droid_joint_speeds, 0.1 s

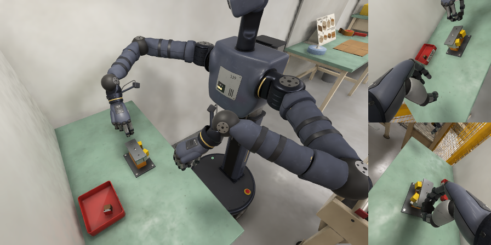R joints 97 49 -104 92 121 -53 -46, 548 -166 147, 0 0 -100, 21 98 0, 25, tips 16 25 124, 24 64 125, 5 65 125, -10 43 56, -22 41 51. L joints 82 61 -73 128 72 -69 35, 466 166 202, 0 1 -100, -84 54 0, 22, tips 15 -21 124, 16 -73 125, 7 -43 74, -10 -40 66, -22 -39 59. Torso joints 722. Base. Camera 688 466 737, -43 -60 -68, -81 59 -1

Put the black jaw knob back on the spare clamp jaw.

[-0.10, -0.32, 0.18, -0.36, 0.23, -0.41, -0.60, 0.90, 0.000, 0.000, 0.000, 0.000, 0.000, 0.000, 0.000, 0.000, 0.000, 0.000, 0.000, 0.000, 0.000, 0.000, 0.000, 0.03, -0.01, 0.02, 0.00, 0.03, -0.03, 0.00, 0.77, 0.000, 0.000, 0.000, 0.000, 0.000, 0.000, 0.000, 0.000, 0.000, 0.000, 0.000, 0.000, 0.000, 0.000, 0.000, -0.014, 0.000, 0.000, 0.00]
